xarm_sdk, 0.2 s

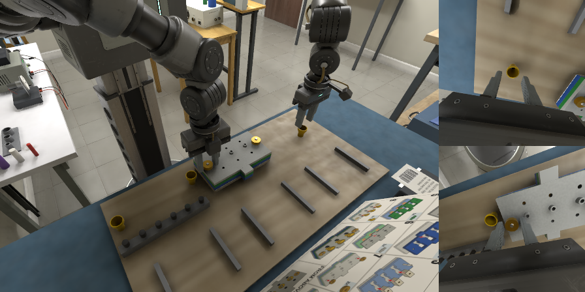R 473 -53 72, 0 0 -100, 22 98 0, 35. L 549 291 72, 0 0 -100, -13 -99 0, 42. Camera 799 -312 554, -52 48 -71, 68 73 -1
right.set_servo_cartesian([473.5, -52.9, 71.6, 179.9, 0.0, 167.4])
right.set_gripper_position(268)
left.set_servo_cartesian([548.9, 291.1, 72.0, -179.8, 0.2, -7.4])
left.set_gripper_position(327)

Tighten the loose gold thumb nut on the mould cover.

right.set_servo_cartesian([473.8, -52.7, 71.2, 180.0, 0.0, 167.1])
